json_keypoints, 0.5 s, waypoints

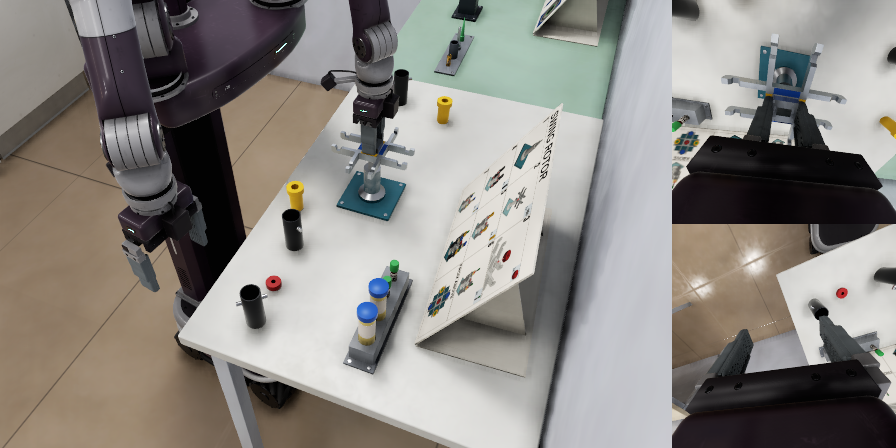R 323 -433 241, 0 0 -100, 0 100 0, 94. L 380 52 153, 0 0 -100, -17 99 0, 32. Base. Camera 858 -773 920, -39 56 -73, 84 55 -3
{"right": {"points": [323.0, -433.5, 361.5, 322.8, -490.3, 241.4, 322.8, -376.3, 241.6]}, "left": {"points": [380.1, 52.5, 273.3, 375.9, 77.6, 153.2, 384.5, 26.6, 153.4]}, "base": [0.0, 0.0, 0.000]}

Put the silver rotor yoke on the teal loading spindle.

{"right": {"points": [323.1, -433.7, 361.3, 322.9, -490.5, 241.3, 322.9, -376.5, 241.4]}, "left": {"points": [380.7, 52.5, 261.2, 379.1, 62.1, 141.2, 382.5, 42.0, 141.2]}, "base": [0.2, -0.1, 0.000]}
